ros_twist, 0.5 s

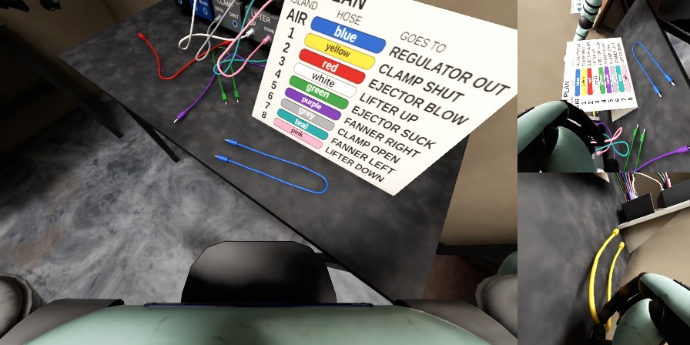R 657 -526 31, 36 -19 -91, 55 83 5, 0, tips 15 31 91, 16 44 93, 5 38 53. L 477 289 282, 42 0 -91, 0 100 0, 12, tips 14 -22 90, 14 -57 91, 6 -36 62. Base. Head 0 52. Camera 185 -1 401, 41 0 -91, 0 -100 0

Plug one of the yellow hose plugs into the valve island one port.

right_twist: {linear: {x: -0.015, y: 0.014, z: 0.130}, angular: {x: -0.01, y: -0.05, z: 0.00}}
right_gripper: {position: 0.000}
right_thumb: {thumb_x: 0.000, thumb_y: 0.000, thumb_z: 0.000}
right_index: {index_x: 0.000, index_y: 0.000, index_z: 0.000}
right_middle: {middle_x: 0.000, middle_y: 0.000, middle_z: 0.000}
left_twist: {linear: {x: 0.000, y: 0.000, z: 0.000}, angular: {x: 0.00, y: 0.00, z: 0.00}}
left_gripper: {position: 0.012}
left_thumb: {thumb_x: 0.000, thumb_y: 0.000, thumb_z: 0.000}
left_index: {index_x: 0.000, index_y: 0.000, index_z: 0.000}
left_middle: {middle_x: 0.000, middle_y: 0.000, middle_z: 0.000}
cmd_vel: {linear: {x: 0.000, y: 0.000}, angular: {z: 0.000}}
head: {pan: 0.00, tilt: 0.00}
